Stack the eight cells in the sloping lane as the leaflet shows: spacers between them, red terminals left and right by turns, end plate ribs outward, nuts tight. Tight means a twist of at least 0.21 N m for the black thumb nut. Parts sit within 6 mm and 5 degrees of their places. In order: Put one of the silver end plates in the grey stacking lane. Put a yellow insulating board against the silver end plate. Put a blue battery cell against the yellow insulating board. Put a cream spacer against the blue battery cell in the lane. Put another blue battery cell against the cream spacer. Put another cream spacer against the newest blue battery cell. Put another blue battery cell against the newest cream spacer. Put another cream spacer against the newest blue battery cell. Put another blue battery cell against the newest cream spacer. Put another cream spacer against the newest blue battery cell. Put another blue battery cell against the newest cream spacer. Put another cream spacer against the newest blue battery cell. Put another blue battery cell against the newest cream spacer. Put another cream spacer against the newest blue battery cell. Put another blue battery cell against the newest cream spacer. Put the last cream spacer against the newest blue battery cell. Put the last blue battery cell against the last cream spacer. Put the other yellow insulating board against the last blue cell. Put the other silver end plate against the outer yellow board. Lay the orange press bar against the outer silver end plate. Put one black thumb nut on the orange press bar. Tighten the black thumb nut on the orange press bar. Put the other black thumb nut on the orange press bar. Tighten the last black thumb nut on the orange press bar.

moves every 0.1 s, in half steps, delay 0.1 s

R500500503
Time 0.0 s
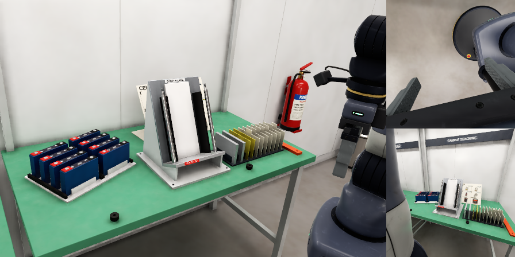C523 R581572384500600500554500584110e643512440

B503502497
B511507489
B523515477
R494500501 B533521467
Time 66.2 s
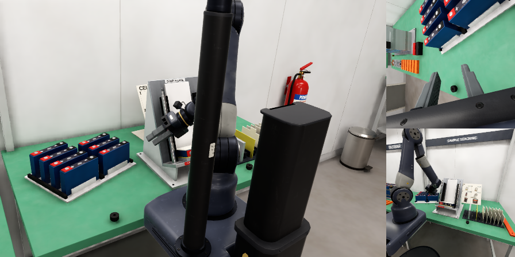C523 R473628504423563487539562568038e523516473

R437498495514466494500
R438498499514468494503
R437500501515466492500
R437502503515466492500
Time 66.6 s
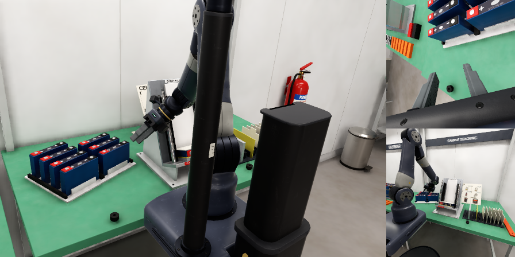C523 R458628503432569476523552583044e515517473

R438504506514468494500
R435504509517468492500
R435506509517468492500
R437508511517466492500
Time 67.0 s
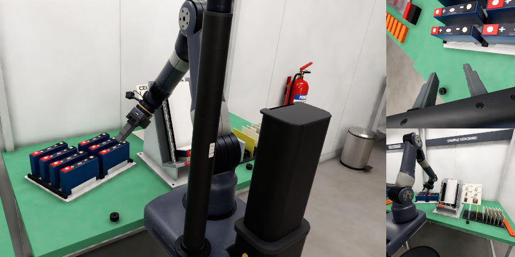C523 R444629504444576468504541591044e507519476

R436510515517466492500
R433512517517468492500
R431514516517468492500
R431514516519468493500
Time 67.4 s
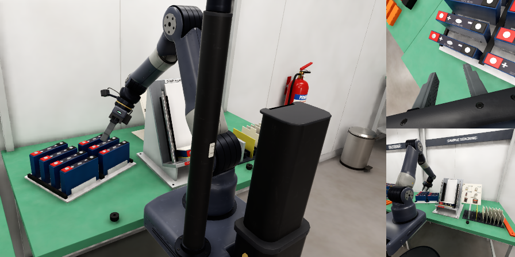C523 R430631507457584466483530594044e496524480

R433512517519470493500
R435512517519470491500
R437512516519470491500
R437512516519468491500
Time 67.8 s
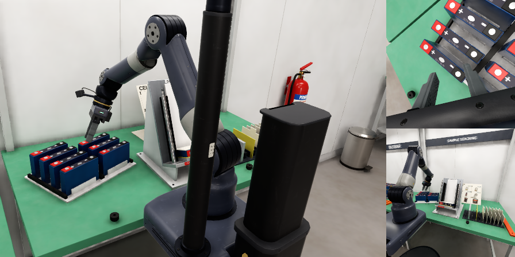C523 R415634510471591469462519591044e484532483

R437512516517468490500
R435514517519470493500
R433516519521470493500
R434516519521468491500
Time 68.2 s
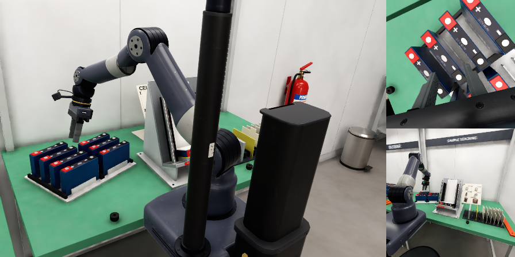C523 R401637514484596476442510581044e471542484

R434516519519470491500
R435516517519470493500
R439516516521470493500
R446514514520474495500
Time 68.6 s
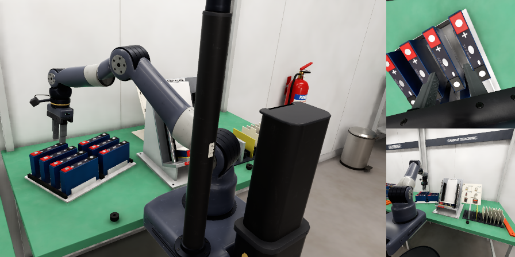C523 R386641518495599488425504566044e458556485

R458510511516480496500
R473506507511486497500
R489502503
hold
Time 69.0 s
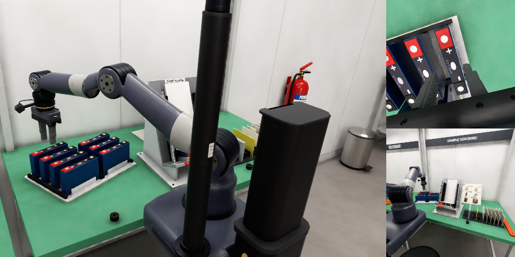C523 R376644521500600500416500554044e450569483

hold
hold
hold
R504496499
R506496500
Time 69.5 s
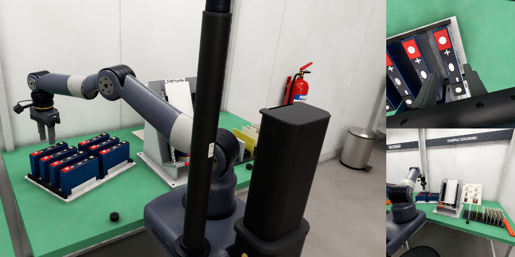C523 R376644521500600500416500554044e450570483

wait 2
R502498499
hold
R502504501
R504514501
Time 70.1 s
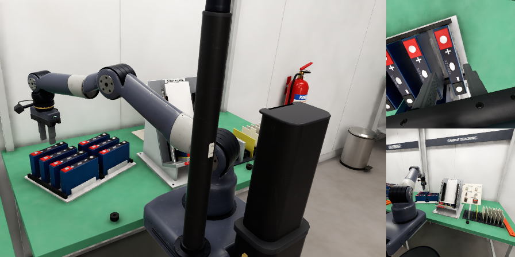C523 R376644521500600500416500554044e450569483

R503530503
R503542505
R503546503500502500500
R502538501
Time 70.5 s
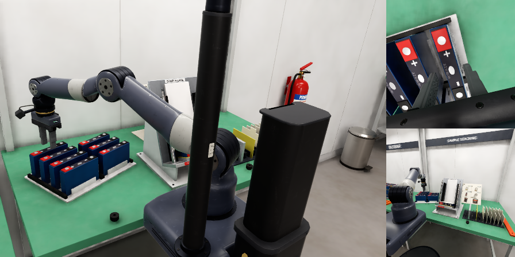C523 R376650521500600500416500554044e450572484

R502530501
R502522501
R504514499
hold
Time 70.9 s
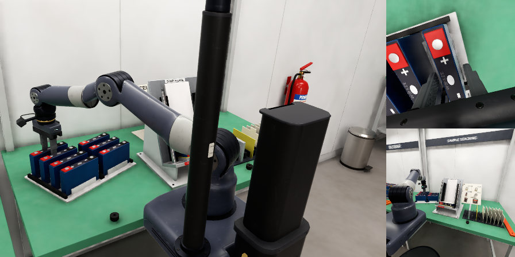C523 R376658522500600500416500554044e449575485

hold
hold
R502498501499500502460
R502498501499500502460
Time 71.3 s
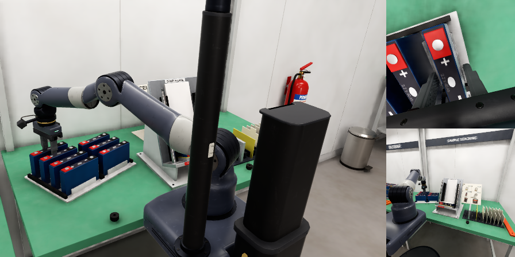C523 R376659521500600500416500554044e449575485

R502498501500500500460
R502498499500500500465
R502498499
hold
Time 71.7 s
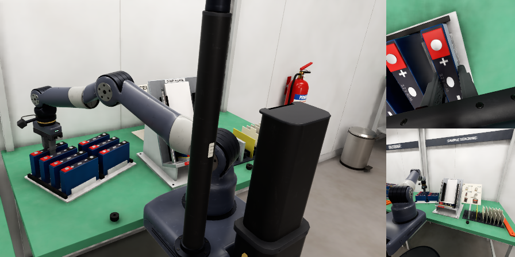C523 R376658522500600500416500554027e449575485

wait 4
R502490499
R502478501
R502456501
R502436501
R502424499
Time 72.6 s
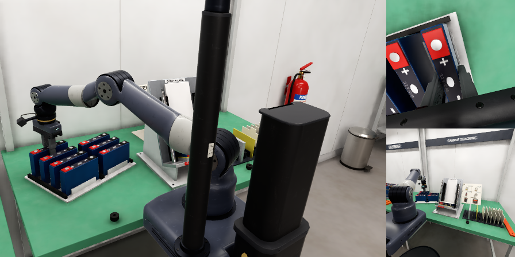C523 R376655522500600500416500554027e449574484

R504424499
R504428499499502502500
R504434499499506504500
R509436498495512509500
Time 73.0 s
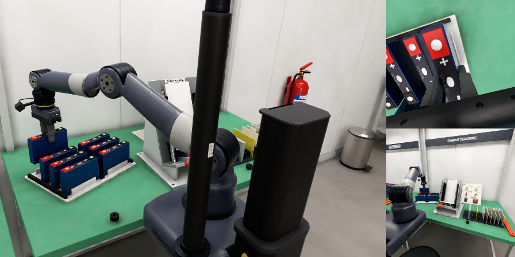C523 R376641521499600500416500555027e451567484

R513440499494518515500
R518442501491524516500
R523446498489528516500
R530452496487530517500
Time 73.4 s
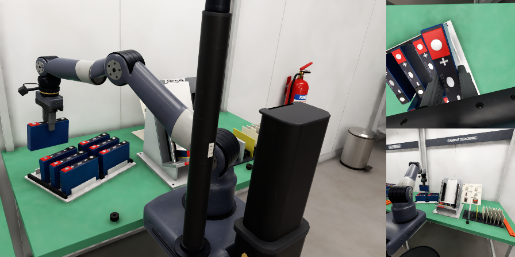C523 R378629521490599496425495565027e458556483

R538454496487530517500
R543456493487530515500
R548460492486528515500
R553464490486528515500
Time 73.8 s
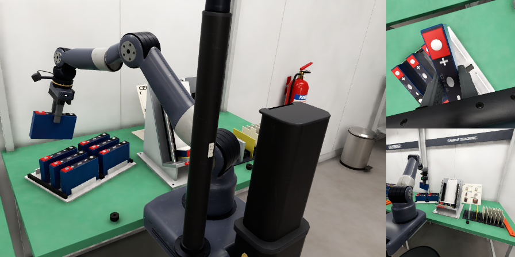C523 R386621520476597490442494582027e469542482

R558464491484530514500
R561464488484530512500
R564468487484530512500
R567470483484530512500
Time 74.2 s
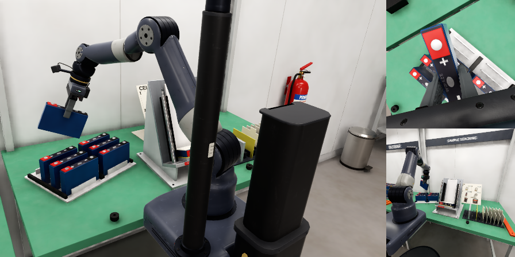C523 R397614518463592486462499593027e482530479

R571470484482530512500
R571472482482530512500
R573474483482530512500
R575476483482530512500
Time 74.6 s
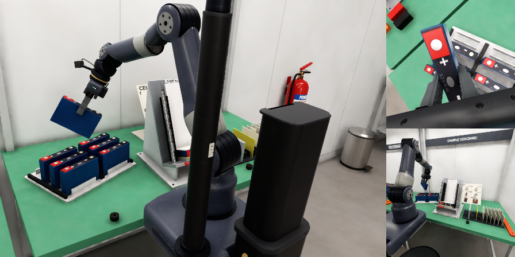C523 R411609515452586485484509598027e496521473

R577478486484530512500
R578480486484530512500
R578480486484530512500
R577482486482530512500
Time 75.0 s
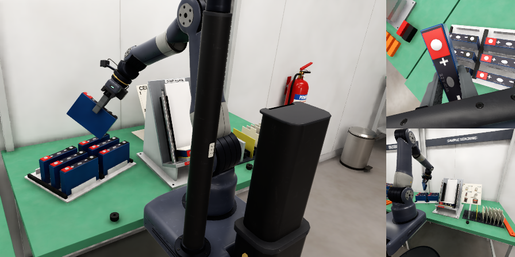C523 R427606512442580487506521598027e509515465

R576484488484530512500
R577488490485530510500
R577490490485532510500
R577490492485532510500
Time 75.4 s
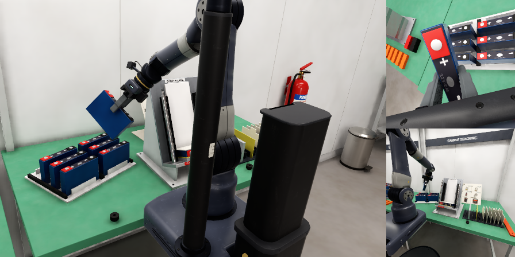C523 R443603509433574492526533591027e520512455

R577490492487532511500
R574492494487532511500
R574494494487532511500
R569496496487530511500
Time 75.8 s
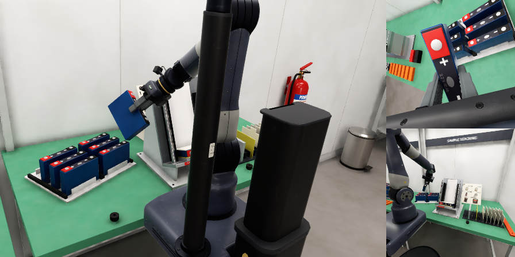C523 R460602508427568502544545578027e527512443

R567496498486532513500
R563498499487532511500
R561502498487532511500
R556504499486532513500
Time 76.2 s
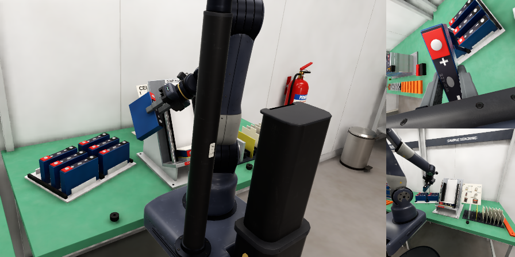C523 R475602507424564514558556560027e528513433

R556506501488532513500
R553508504489530511500
R552508506487532511500
R551510512486532513500
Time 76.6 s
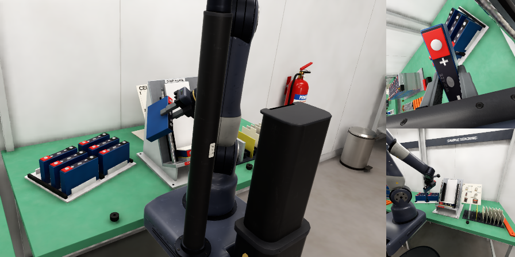C523 R487604507424559527565565539027e524513429

R548512513488532513500
R547516517488532513500
R545518519486532513500
R546522521486532513500
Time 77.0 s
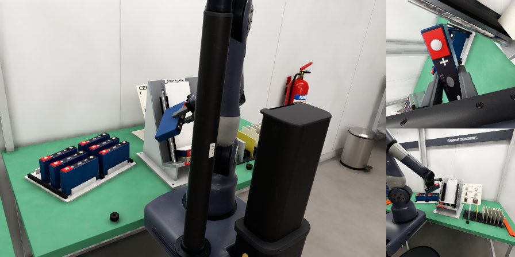C523 R497607510428557540566573516027e522513432

R546524523487530511500
R544526527487530511500
R542528528488532513500
R543530531488532513500
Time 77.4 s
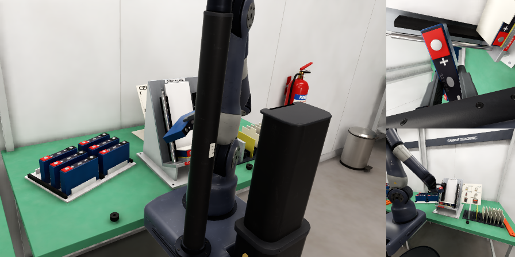C523 R507613515434556550561579492027e524512442

R543532531486532513500
R543532533486532513500
R541534532489530511500
R538534533489530511500
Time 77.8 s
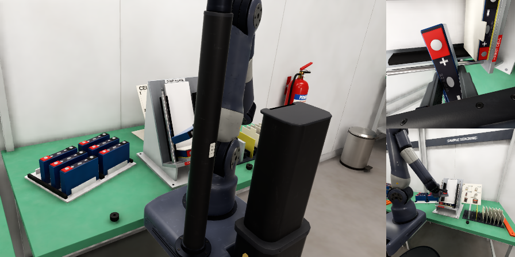C523 R516621522443557559550581470027e531512454

R533530532490528512500
R524522525493522509500
R516514517496514505500
R506504508499508504500
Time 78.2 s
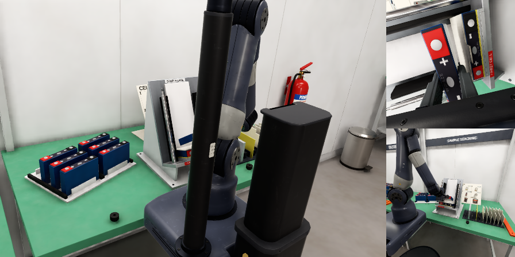C523 R523629529452559565536581454027e538515466

R502498501
hold
R501494498
R500496500
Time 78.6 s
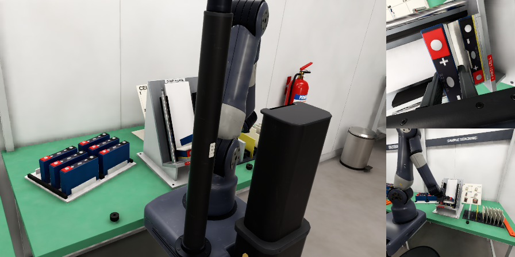C523 R524630530454559566534581452027e538515467

R497500503504500501500
R492506508
R486514515503498503500
R482518520
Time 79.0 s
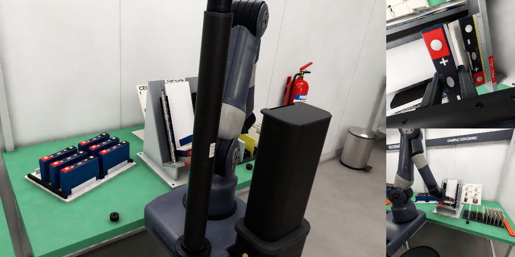C523 R523631532454558567534581452027e539516470

R481518522
R484514520
R486512519
R485512517
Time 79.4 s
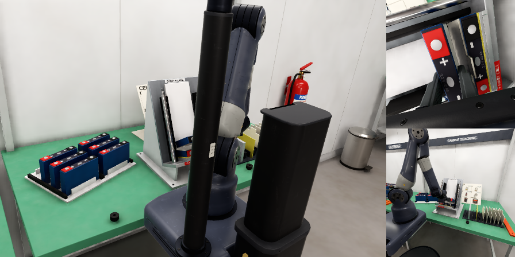C523 R519636537453558567533581453027e540519479

R486512515
R486510513
R489506509
R492502506
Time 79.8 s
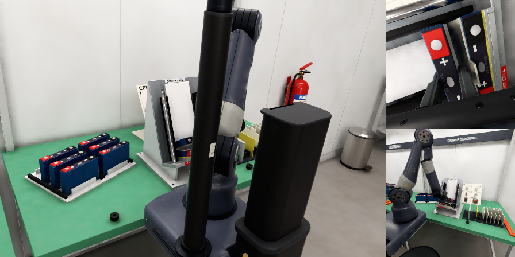C523 R517639540453558567533581453027e539522485

hold
hold
R498498499502500501514
R498498499502500501505
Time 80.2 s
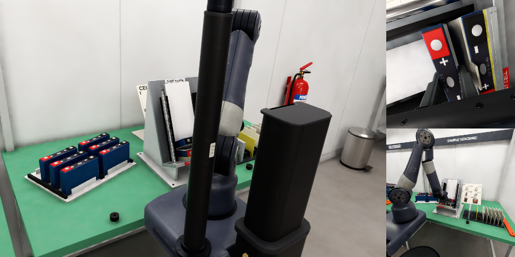C523 R516640541453558567533581453027e539523487

hold
hold
R501498496
R506490487
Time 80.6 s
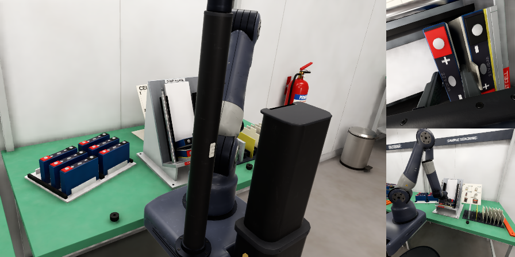C523 R516640541453557567533582453032e539523487

R515480477
R521472469
R524468465
R518474472
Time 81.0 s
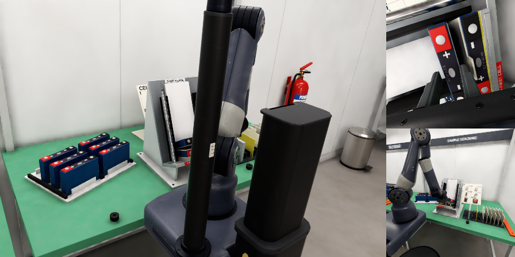C523 R519636536453557567533582453032e540520481

R511486482
R505494495
hold
R500500500
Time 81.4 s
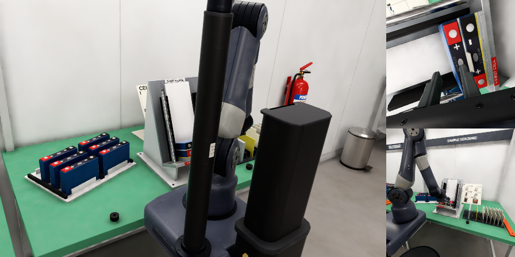C523 R522633533453557567533582453032e540518474

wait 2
R504496499499496498500
R510492501500490494500
R519486507501482488500
R526484511502476484503
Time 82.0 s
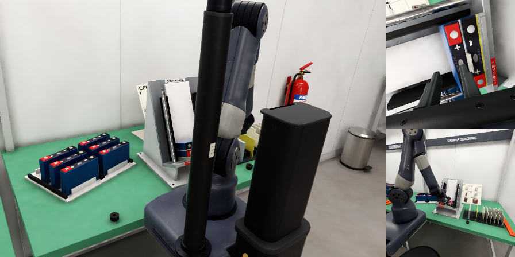C523 R523632533452559565537581454032e540517473

R536484520503474482500
R542486528501472482496
R546488538499470481500
R546490544499472481494
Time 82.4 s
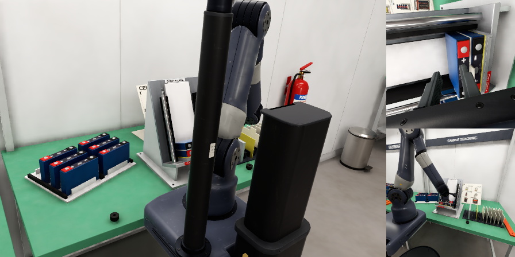C523 R530629537448564557555576464032e541516470

R551494549500472479500
R552500552500472479497
R555504555498472479500
R555506557498472479500
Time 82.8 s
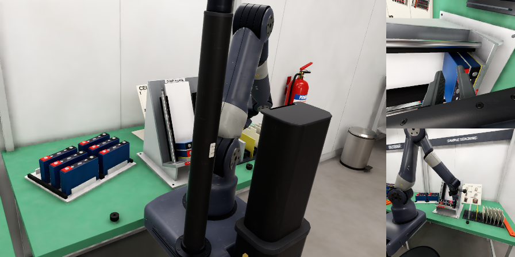C523 R541628548447572545572566478023e545519476

R552506558498474479500
R552508560498474479496
R554510561498472479500
R554510561498472479500
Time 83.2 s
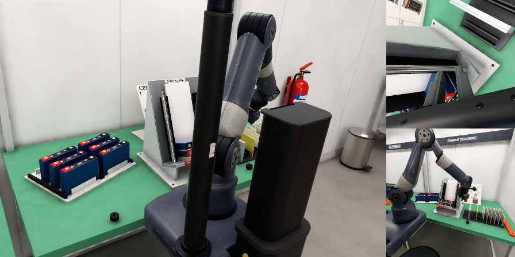C523 R552629560451581533584553493019e550525487

R551510562498474479500
R549510561498474479500
R550512560498474479500
R550512558498474477500
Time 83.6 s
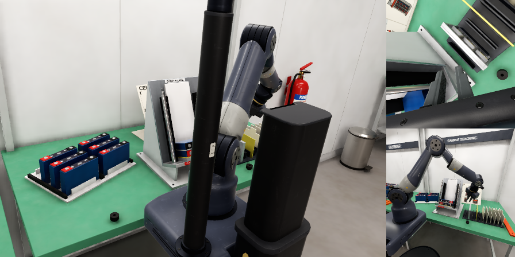C523 R564632574459589521591540510019e554534498

R550512553498474477500
R548512553498474477500
R546512552496476478500
R542512549496476476500
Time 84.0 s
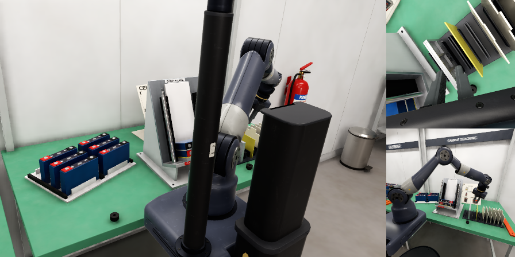C523 R575635586471595512593524528019e557546509

R538514542496474476500
R535516537496474476500
R531520529496476478500
R525520522495478480500
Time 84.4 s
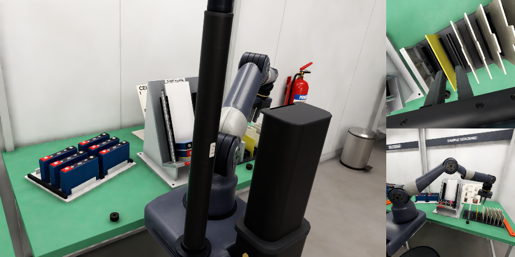C523 R584638596487599505589510545019e558559518

R517526515497480482500
R509530511497486487500
R505536505
R502540501501498498500
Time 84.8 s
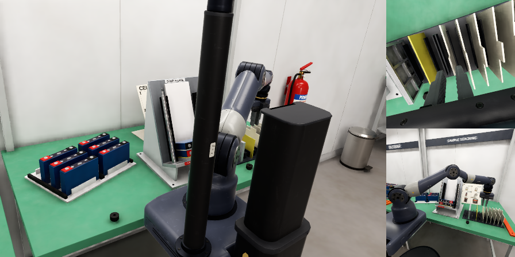C523 R588644600499600500582501557019e558567523

R501532496
R501520496
R499508498
hold
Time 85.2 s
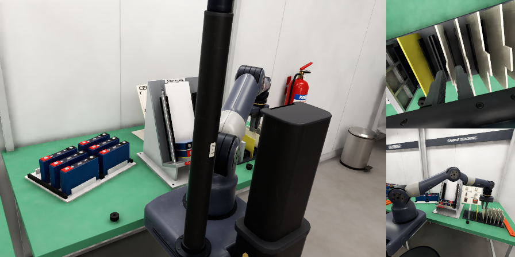C523 R588651600499600500581500558019e558570524

hold
R501498498500500500481
hold
hold
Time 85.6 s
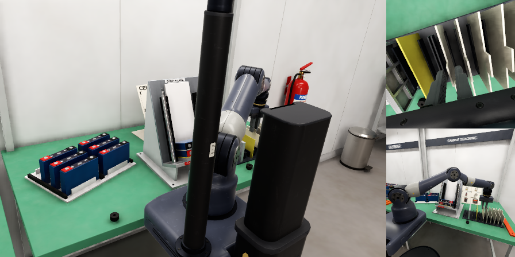C523 R588651600499600500581500558013e558570524

hold
hold
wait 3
R497498497
R495498496
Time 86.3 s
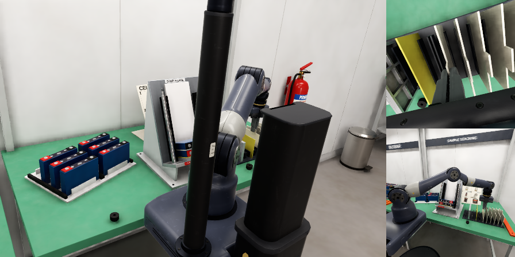C523 R588651600499600500581500558002e558570524

hold
hold
hold
R497488497
R497474497
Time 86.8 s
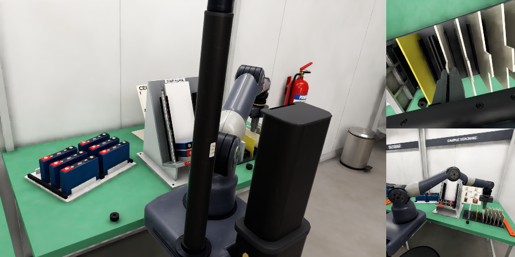C523 R588651600500600501582500558002e558570524

R497458495
R497444495
R499436496
R499436498
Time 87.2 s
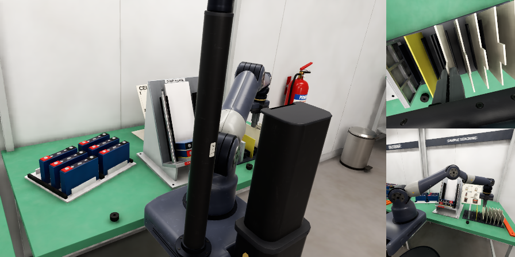C523 R588643600500600501582500558002e557566523

R500436500
R499436498501502502500
R496442491506504510500
R492450483508506517500
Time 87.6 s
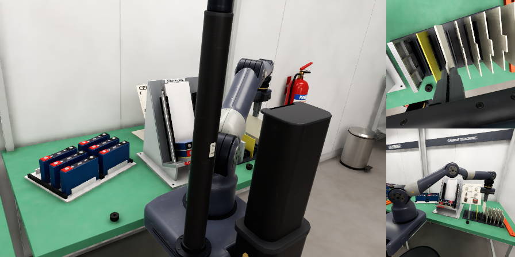C523 R587630600499600501582501558002e557563521

R487458473510510524500
R480464467511512528500
R478468459510512532500
R473472455508514531500
